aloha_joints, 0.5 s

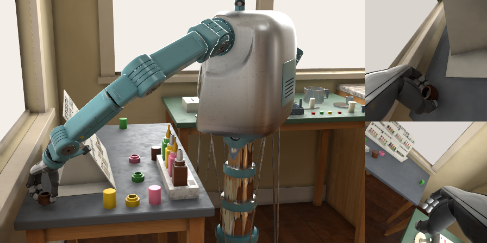R joints -37 57 57 123 90 -79 -24, 299 -449 278, 0 0 -100, 87 50 0, 35, tips 16 22 124, 21 72 126, 4 72 125. L joints 36 75 -76 56 150 -21 -66, 387 626 35, 0 1 -100, -100 1 0, 36, tips 15 -21 124, 21 -72 125, 4 -72 125. Torso joints 451. Base. Camera -503 1467 588, 44 -86 -26, -89 -46 1
[0.629, 1.302, -1.321, 0.980, 2.616, -0.364, -1.153, 0.37, 0.015, -0.021, 0.124, 0.021, -0.072, 0.125, 0.004, -0.072, 0.125, -0.648, 0.991, 0.996, 2.145, 1.566, -1.381, -0.413, 0.36, 0.016, 0.022, 0.124, 0.021, 0.072, 0.126, 0.004, 0.072, 0.125, 0.451, 0.000, 0.000, 0.000]

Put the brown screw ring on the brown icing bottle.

[0.837, 1.560, -1.332, 1.265, 2.266, -0.516, -0.812, 0.21, 0.017, -0.047, 0.117, 0.020, -0.054, 0.121, 0.005, -0.063, 0.123, -0.649, 0.991, 0.996, 2.145, 1.566, -1.381, -0.413, 0.37, 0.016, 0.021, 0.124, 0.021, 0.072, 0.126, 0.004, 0.072, 0.125, 0.451, 0.000, 0.000, 0.000]
